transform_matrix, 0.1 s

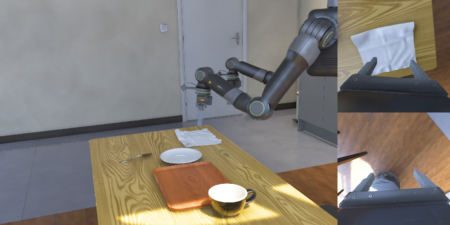R 596 -201 814, 0 0 -100, 0 -100 0, 110. L 564 287 827, 12 6 -99, 42 -91 0, 92. Camera -158 1711 1271, 51 -82 -24, -86 -52 -6
right matrix: 1.000 -0.002 -0.004 0.596 -0.002 -1.000 -0.001 -0.201 -0.004 0.001 -1.000 0.814; gripper: 0.110
left matrix: 0.900 0.419 0.120 0.564 0.415 -0.908 0.056 0.287 0.133 0.000 -0.991 0.827; gripper: 0.092

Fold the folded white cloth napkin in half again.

right matrix: 1.000 -0.002 -0.003 0.596 -0.002 -1.000 -0.001 -0.201 -0.003 0.001 -1.000 0.814
left matrix: 0.745 0.645 0.170 0.545 0.639 -0.764 0.093 0.324 0.189 0.039 -0.981 0.834; gripper: 0.059
